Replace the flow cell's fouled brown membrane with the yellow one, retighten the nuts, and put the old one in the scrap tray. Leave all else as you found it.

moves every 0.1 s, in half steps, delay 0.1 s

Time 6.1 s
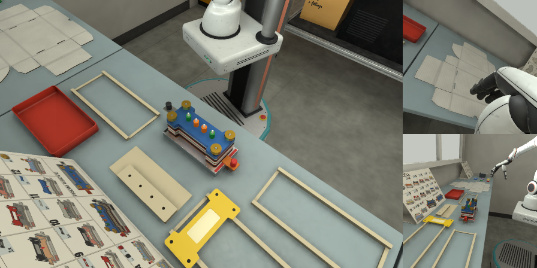C555 R406599488500600500416500447136t521485675i530648677m506649678r482650673l460647646e528510485

Ri498500500m500486500r500495501
Ri495500500m500451489r500467498l502482507
Ri493500499m502423457r502419471l506440504
Ri494500499m503433436r503417436l510413472
Rm504466448r503450428l508433436
Rr501487453l503471440
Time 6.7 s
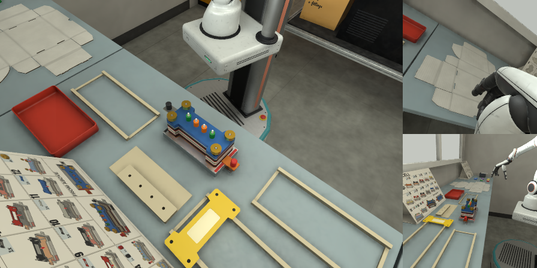C555 R406599488500600500415500447103t521485675i523648676m507571636r484569643l466583648e528510485

Rm500497490r501500483l500498467
Rm500500493r500501495l501500494
Rm500500495r500501498l501500497
Rl501501498
Rl500501498
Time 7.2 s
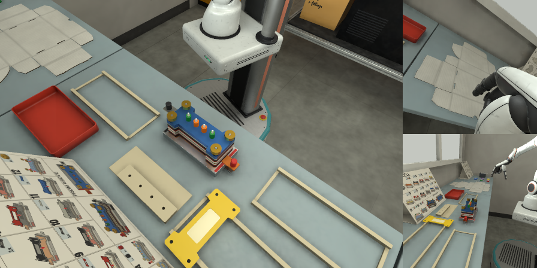C555 R406599488500600500415500447099t521484675i522648676m509562606r486557594l470554587e528510485

R502500499t500502501i500493502l500501498
R509500490500502500500t500507501i500486502l500500499
R517500478500508500500t500512502i500482502
R534502453500514500500t500514501i500487500
R551504429500520500500i500488500
R557504422500524500500i500488500
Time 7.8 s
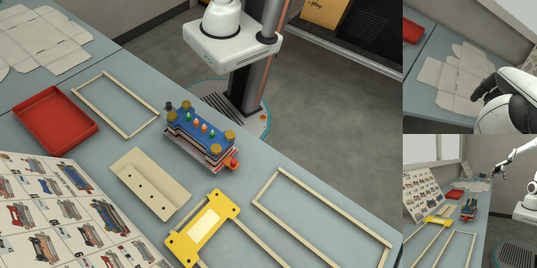C555 R410599482500600500412500452078t521496678i522630678m509562606r486558594l469555585e535510484

R553502429500522500500t500503498i500488500
R550504433500520500500t500509500i500488500
R548504432500520500500t500511500i500488500
R545504435498520499500t500512500i500488500
R545504435498520499500t500510500i500488500
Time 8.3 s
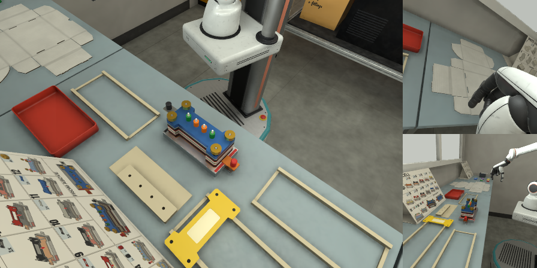C555 R424600462500600501404500471056t522508677i522611678m509562606r486557594l469555585e554515491

R545504435499520498500t500511500i500488500
R548504432499520498500t500511500i500495500
R548504432498520499500t500511500i500495500
R548504430498522499500t499511500i499497500
R549504428499522498500t499512500
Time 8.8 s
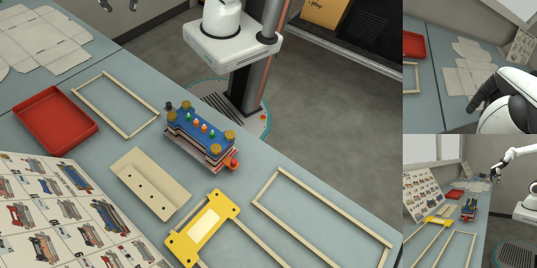C555 R437602444499600500400499491033t522525677i522597678m509562606r486557594l469555585e554518508

R552506423499524496500t500503499i500496499
R555508420499526496500t501515497i502483496m500500497r500500497l501501497
R559508413501526496500t501503500i500499500m500501500r500499500l501500500
R565508408501528496500t500502501i499504501m500500501
R568512403499530496500t500501500i499503500m500500501r500500501l500500501
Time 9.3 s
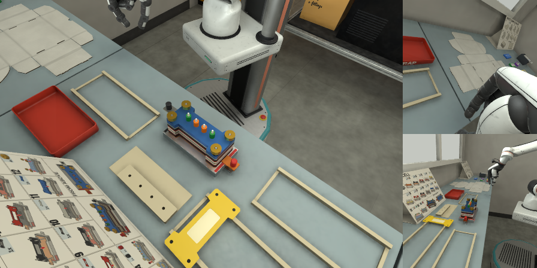C555 R452602422498600500401498515010t522541675i523585676m509562604r486557592l470556583e535513510

R572512397499530496500t500500501i500503500m500500501
R572512395500532494500i500503500
R572512397500532494500
R571512399498530493500
R571510401497530495500t500500499
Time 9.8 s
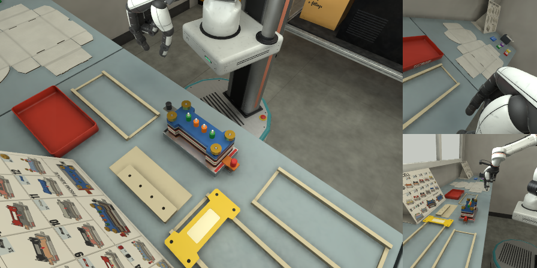C555 R472605394497600501410497544017t521539677i522593678m509562606r486557593l469556584e521510481

R571510401499532496500m500500499
R565510406500530494500
R559510413498528493500
R545510435497520495500
R530510458497514495500
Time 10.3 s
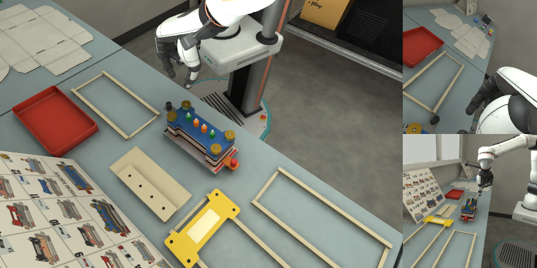C555 R491607367498600501426498567018t522539676i522594678m509562605r486557593l469556584e522518449

R514506479
R504502493
hold
hold
hold
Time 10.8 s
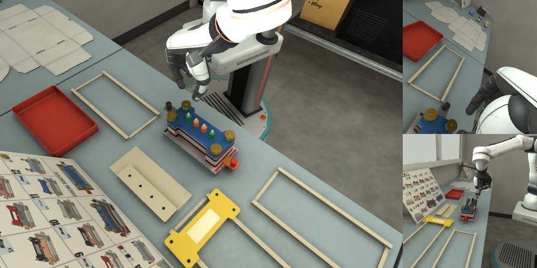C555 R495608361499600500430499572018t522539676i522594678m509562605r486557593l469556584e522522442

hold
hold
R497498503
hold
R499498504
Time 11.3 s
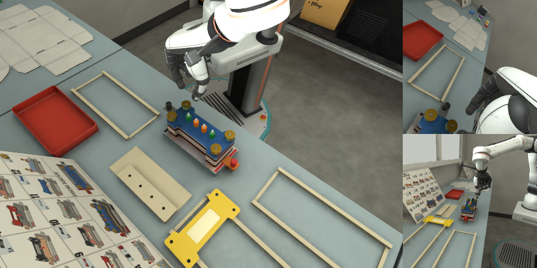C555 R495608361500600500430500572018t522539676i522594678m509562605r486557593l469556584e522521442

hold
hold
R498506493500502500500
R494516486
R493524488
R496528493
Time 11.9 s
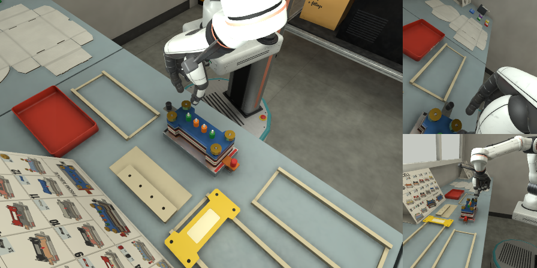C555 R494611359500600500431500572018t522539676i522594678m509562605r486557593l469556584e522523440

R498526499
R499522502
hold
R499502502
hold
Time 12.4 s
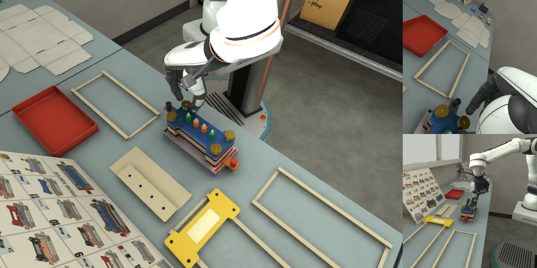C555 R494617358500600500431500572018t522539676i522594678m509562605r486557593l469556584e522524437

hold
Rt500502500i500499500
Rt500507500i500494500
Rt500511501i500490501
R501498504500498500500t500509500i501490500
R499498504502484501500t500503498i500499498m500500499r500500499
R499500504500468500500t501513495i502491495m500500496r500500496l501500497
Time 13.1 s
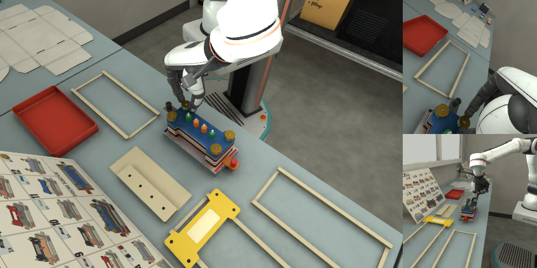C555 R494617358500600500431500572009t521544678i522587679m509562605r486557593l469556584e522524438

R499498504499446502500t502523491i503482492m500499495l501501496
R499496504499424502500t502524492i503480493m500500495r500500496
R499496504500410500500t501525492i503479493m500500495r500500496l501501496
R499496502498402499500m500500496r500501496
R499496502498398501500m500500496r500501496l501501497
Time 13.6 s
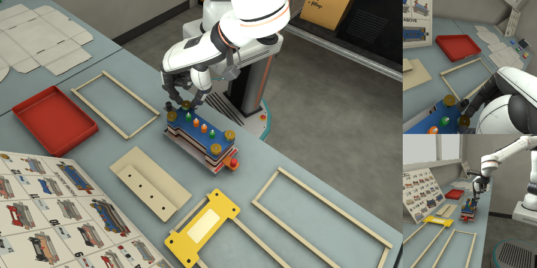C555 R494617358500600501403500523007t523546676i522586677m509562599r486557588l470557580e523516452

R501496502498402501500t501523492i504478492m500500496r500501496l500501497
R501496502496406499500m500500496r500501496l500501497
R501496502496414499500t501522493i504477492m500500496r500501496l500501497
R503496503496430499500m500500496l500501497
R503498503496448499500t502521493i504476491m500501497r499502498
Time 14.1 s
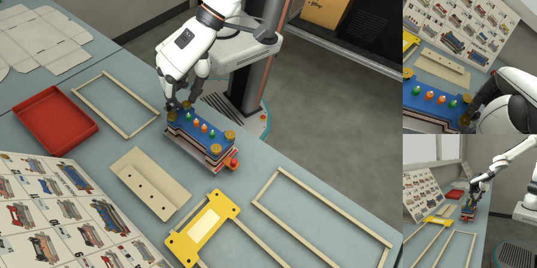C555 R493617358499600501422500438006t521548675i522588677m510562593r486558582l469558574e522510476

R503498505496470499500
hold
Ri504475491m499501499r500502499
hold
R501498502
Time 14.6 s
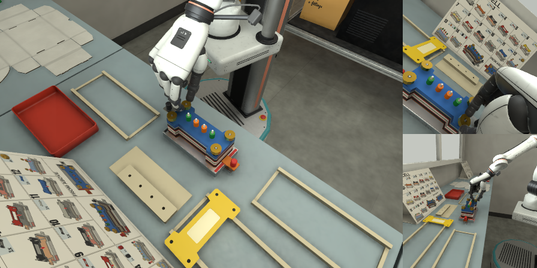C555 R493617358500600499440499420006t520549675i522588677m509564589r486561580l469559572e522510481

R501498502500500500500
R501498502
hold
hold
R499498502
Rt504520493
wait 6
Rt503516495i503482494
R503498503t501505498i501494498
R505498504t500499500i500501500
Rt500499500i500501500
Rt500498500i500501500
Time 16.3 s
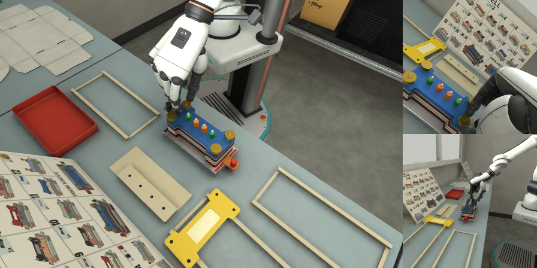C555 R493617358500600500440499420008t520547675i522590678m509564589r486561580l469559572e522510481

R501498502t500497500
Ri500501499
hold
hold
Ri500499500
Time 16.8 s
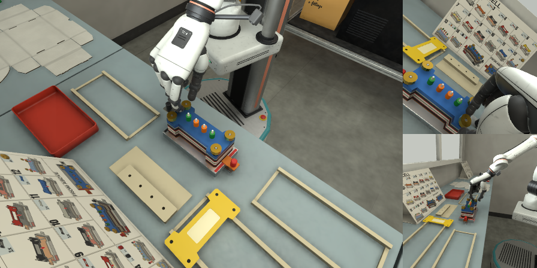C555 R494617358500600500440499420013t520544675i522593677m509564589r486561580l469559572e522509481

R499494502
R499482502
R499468502
R502458501500504500500t501497500m500500503r500499502l500499502
R504452493501512498500t501496501i500500501m500495506r500500505l501496504
R512462478501532498500i500501501m500499508r500498505l501497507
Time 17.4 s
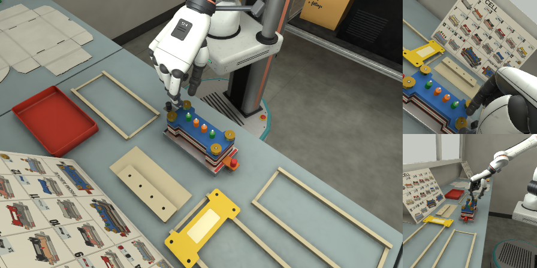C555 R494611358499600499439499420013t520544675i522592677m509564589r486561580l469559573e522509484

R518478465500552500500t501498501m500497507r500495506l501499504
R525492455501566502500m500501510r500496506l501500503
R526498451502570501500t500499500r500498505l501500502
R526502449502574501500m500502505r500500503l500500502
R525502453502572501500m500501503r500500503l500500502
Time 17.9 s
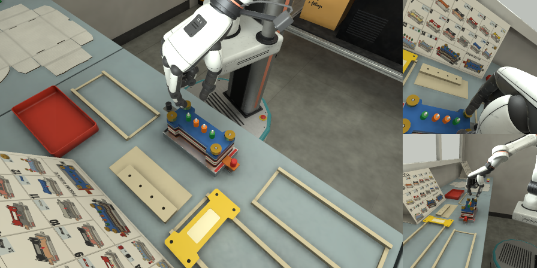C555 R499605348500600499409500459016t521540676i522594678m509561603r486556589l470556580e523512466

R527502454502572501500r500500503l500500502
R525502455502568501500l501500502
R522504456502564501500r500501502l501500503
R519502462502558501500
R519502468501552498500
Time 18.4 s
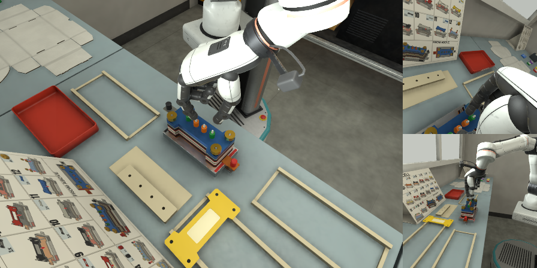C555 R506605335499600500403499524017t521539676i522594678m509562605r486557593l470556583e528526435

R515506477501538498500
R509506482500530500500
R509504482500528500500
R509504484502526499500
R508514486501526498500
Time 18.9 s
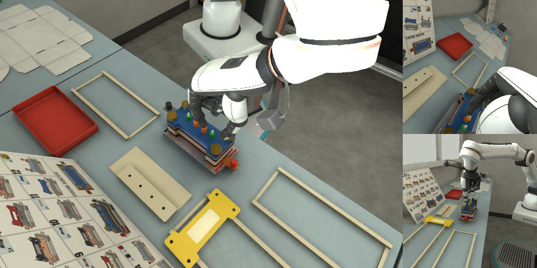C555 R510605328499600500419499559017t521539676i522594678m509562605r486557594l470556584e530545416

R505522491498520499500
R501514498
hold
hold
hold
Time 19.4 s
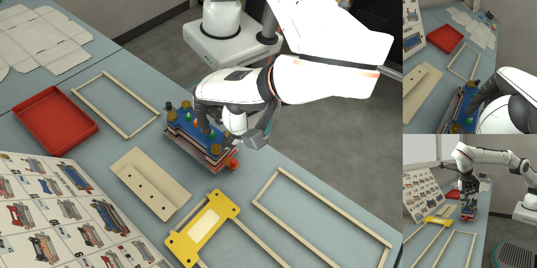C555 R511608325499600500428500569017t521539676i522594678m509562605r486557594l470556584e530556409

hold
hold
R501500504
hold
R501498504
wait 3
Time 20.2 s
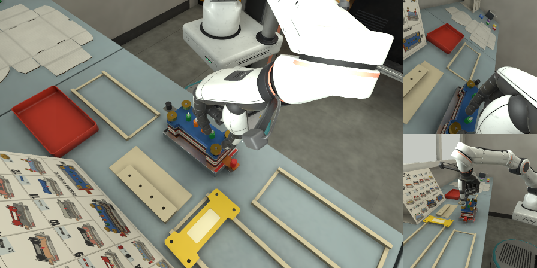C555 R512608325499600500428500569017t521539676i522594678m509562605r486557594l470556584e530555409

R499502504500496500500
R499508504501492498500
R500514500501486498500
R501518498500482500500
R501524498500486500500
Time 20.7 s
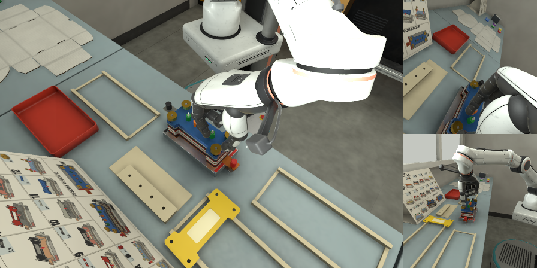C555 R511611325500600501422500563017t521539676i522594678m509562605r486557594l470556584e530553410

R500526500498492499500
R499524502
R499516502
R499508502
hold
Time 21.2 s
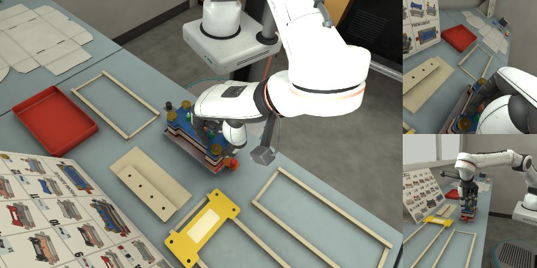C555 R511617324500600500419500559017t521539676i522594678m509562605r486557594l470556585e530550412

hold
hold
R499502502
Rt500502500i499497500
R500500500t500508500i500492500
R500496500t500511500i501489500
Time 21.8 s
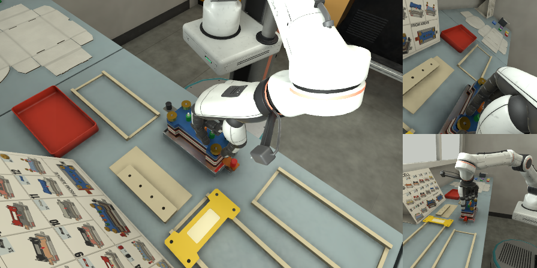C555 R511617325500600500419500559016t521540676i521592678m509562606r486557594l470556585e530550412

R500496500t501504499i501496499m500500499r500500499
R499496502500498500500t502511497i502490497m500500496r500500496l500500497
R497496503500484500500t502520493i503481492m500499495l500500496
R497494503500468500500t503527491i504476491m500500495r500500496l501500496
R499494502498450499500m500500495r500500496l501501496
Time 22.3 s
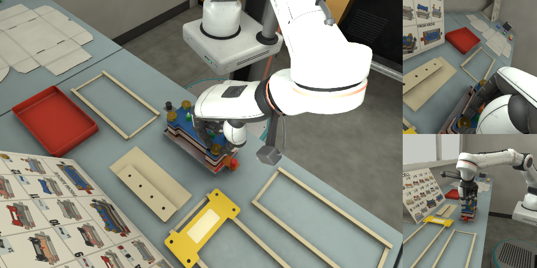C555 R512617324500600501415500552005t521546676i523582677m509561601r486557590l470556581e530549413

R501494502498434499500t502526491i504479492m500500496r500500496
R501494504498426499500m500500496r500501496l500501497
R501494502498424499500m500500496r500501496l500501497
R501494502498420499500i503477491m500500496r499501496l500501497
R501494504496416499500m500500496r499501496l500501497
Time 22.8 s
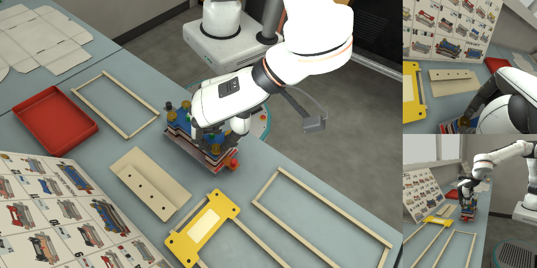C555 R511617324500600502401500489006t522546676i523584677m509562595r486558584l470558576e530530430

R501494504496414499500m500501496r499501497l500501497
R500496506496414499500
R502496507496416499500m500501497r500502498l500501498
R502496507496426499500
R500496506499448498500t500524492m500501499r500502499
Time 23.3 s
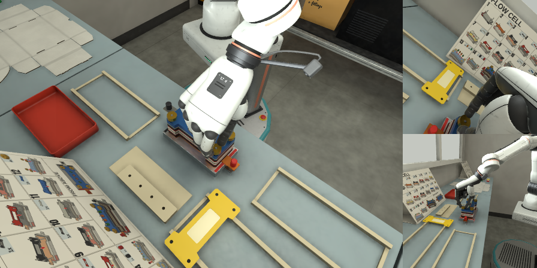C555 R511617324499600501439500421007t523547676i522587678m509563589r486560580l469559572e524518449

R500496506499468498500
hold
hold
R501498504498500499500t499522493
hold
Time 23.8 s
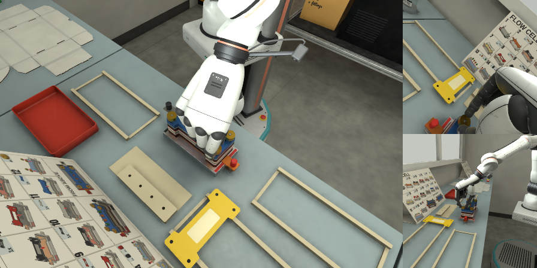C555 R511617324499600500456500410007t523547676i522587678m510564589r486561580l469559572e522516453

hold
R499498502t499523492i505472489
hold
hold
hold
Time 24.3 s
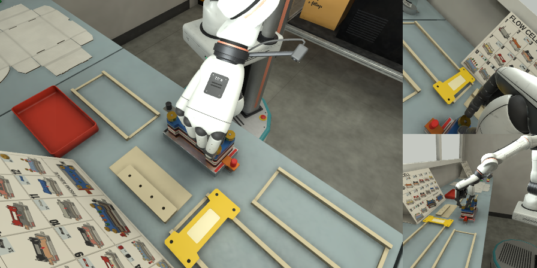C555 R511617324500600500456500410007t522547676i522586678m510564589r486561580l469559572e522516453

R499498502
hold
hold
hold
Rt500517495i504480493
R500496506t500505499i501494499
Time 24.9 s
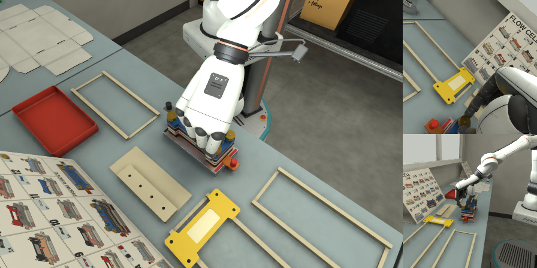C555 R511617324499600500456500410007t521546676i522586678m510564589r486561580l469559572e522516453

R500496508t500499500i500501500
Rt500498500i499501500
Rt500497500i500500499
Rt500497500i499500499
Rt500495500i499503499m500500503r500499502l500499502
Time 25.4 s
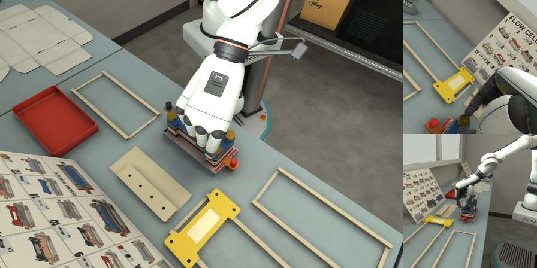C555 R511616325499600500456500410012t521544676i522590678m510564589r486561580l469559572e522516454

R501498502i499503499m500497506l501498505
Ri500503500m499498511r500497509l501496506
Rm499500507r500498506l501498507
Rm500500504
Ri500499500m500500503r500500503l500500504
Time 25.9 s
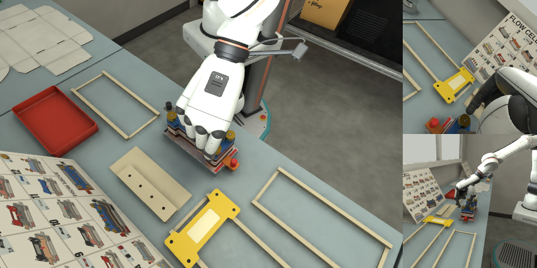C555 R511616325499600500456500410017t521540676i522595678m509562599r486558588l469556580e522516454

R499494502m500500503
R499484502m500500503r500500503l501500503
R499472504500502500500m500500503r500500503
R504464507500508500500m500500503r500500503l501500502
R513462514500516500500m500500503
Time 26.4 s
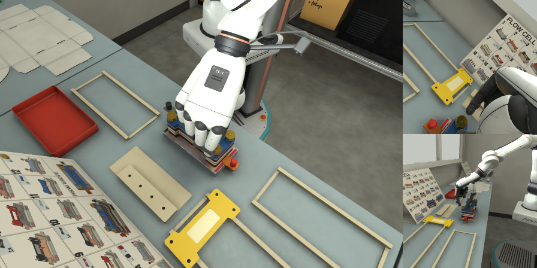C555 R511613325499600500455500411017t521540676i522594678m509561603r486558592l470556584e522515455

R526470528500532500500r500500502
R531486538502544501500
R531502539502544501500
R526512534502538501500
R517518521502524501500
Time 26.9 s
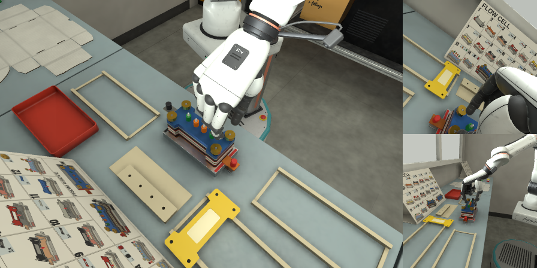C555 R518608333500600499428500431017t521540676i522594678m509561605r486557594l470556585e526514458

R508518510502512501500
R503512505
hold
hold
hold
hold
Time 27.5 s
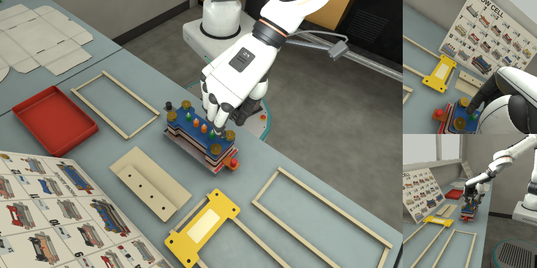C555 R520611335500600500422500437017t521540676i522594678m509561605r486557594l470556585e527515456

hold
R498498501
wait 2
R499500502
R500510500
R501518498
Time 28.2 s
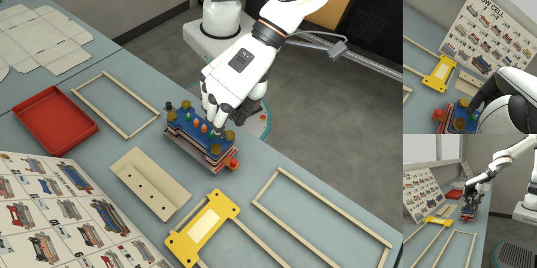C555 R520612335500600500422500437017t521540676i522594678m509561605r486557594l470556585e527515456

R501522496
R501520496
R500512500
R498502501
hold
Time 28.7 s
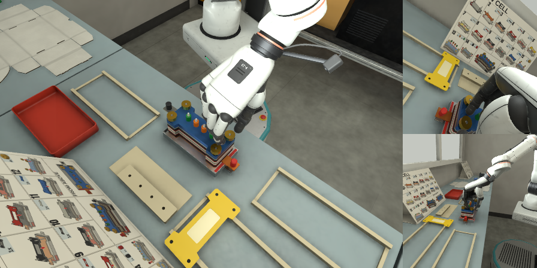C555 R520617334500600500422500437017t521540676i522594678m509561605r486557594l470556585e528516454

hold
Rt500501500i500498500
Rt500507500i500493500
Rt500510500i501489500
Rt500500501i500499500
Rt501505498i501496498m499501499r500500498l500500498
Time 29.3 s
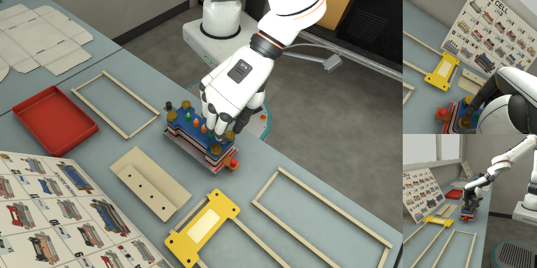C555 R520617334500600500422500437008t521545677i522587678m509561605r486557594l470556585e528516454

Rt501514495i502487495m500500496r500500496l500500496
Rt502525492i503477492m500500495r500500496l501500496
Rt502524492i503478492m500500495r500500496l501501496
Rt502525492i504477492m500500495r500500496l501501496
Rm500500496r500500496
